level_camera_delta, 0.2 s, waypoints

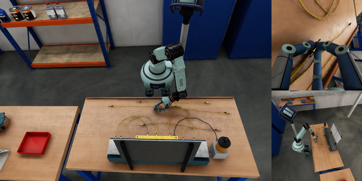R 42 1275 823, -81 56 -16, -44 -41 80, 7, tips 0 -14 146, 7 4 144, -10 8 146. Base. Camera 1310, -8 78 62, 100 10 0

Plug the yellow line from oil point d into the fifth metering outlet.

R496501514500507501493t500503499i501501501m502496498
